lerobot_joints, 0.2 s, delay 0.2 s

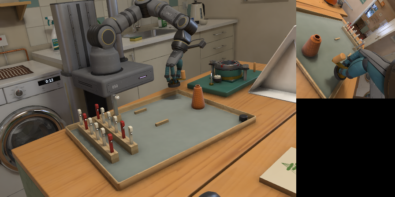R joints -90 66 -81 111 31 65 84, 411 82 948, 0 0 -100, 6 -100 0, 4, tips 14 30 104, 18 42 105, 3 51 105. Torso joints 589. Base. Camera 1102 -629 1264, -72 59 -36, 66 75 -9
{"j1.pos": -89.8, "j2.pos": 65.8, "j3.pos": -80.5, "j4.pos": 111.2, "j5.pos": 31.5, "j6.pos": 64.8, "j7.pos": 84.3, "grip.pos": 5, "thumb_x.pos": 13.9, "thumb_y.pos": 30.1, "thumb_z.pos": 103.8, "index_x.pos": 17.7, "index_y.pos": 42.5, "index_z.pos": 104.7, "middle_x.pos": 3.2, "middle_y.pos": 51.5, "middle_z.pos": 105.5, "t1.pos": 589.4, "forward.pos": 0.0, "left.pos": 0.0, "turn_left.pos": 0.0}

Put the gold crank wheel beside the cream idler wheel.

{"j1.pos": -99.2, "j2.pos": 54.3, "j3.pos": -83.3, "j4.pos": 120.1, "j5.pos": 26.1, "j6.pos": 44.0, "j7.pos": 60.6, "grip.pos": 0, "thumb_x.pos": 14.2, "thumb_y.pos": 41.4, "thumb_z.pos": 100.1, "index_x.pos": 16.7, "index_y.pos": 36.3, "index_z.pos": 102.5, "middle_x.pos": 3.6, "middle_y.pos": 44.5, "middle_z.pos": 102.5, "t1.pos": 589.5, "forward.pos": 0.0, "left.pos": -0.2, "turn_left.pos": 0.0}
